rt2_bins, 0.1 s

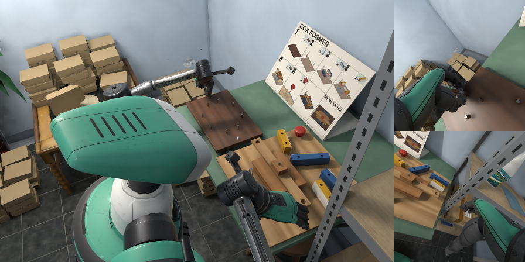R 380 -105 1005, 0 0 -100, 100 0 0, 96, tips 15 -12 123, 21 106 124, 4 106 125, -13 107 122, -28 104 102. L 370 616 847, -1 -1 -100, -15 -99 1, 16, tips 16 -31 124, 24 -61 125, 6 -63 125, -10 -43 56, -22 -42 51. Base. Camera 165 -477 1743, 9 70 -71, 98 -20 -8

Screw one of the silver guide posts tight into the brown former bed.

0 128 128 128 128 128 128 0 128 128 128 128 128 128 128 128 128 128 128 128 128 128 128 128 128 128 127 128 86 251 128 128 128 128 128 128 128 128 128 128 128 128 128 128 128 128 128 128
